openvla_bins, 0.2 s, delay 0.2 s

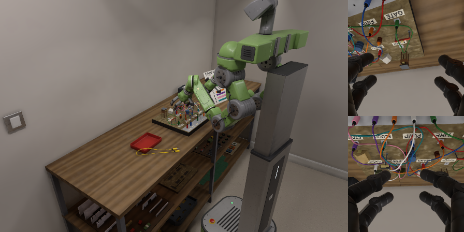R 210 -159 1801, -45 56 69, -60 38 -70, 40, tips 18 -28 147, 18 28 146, -18 28 147, -18 -28 146. L 39 -75 1645, -31 50 81, -83 27 -49, 90, tips 18 53 147, 18 -53 147, -18 -53 147, -18 53 147. Base. Camera 921, 0 -89 -47

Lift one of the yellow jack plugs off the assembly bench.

128 128 129 129 128 129 80 128 128 128 128 128 128 128 128 128 128 128 128 128 128 128 128 128 128 183 128 128 128 128 128 128 128 128 128 128 128 128 128 128 128
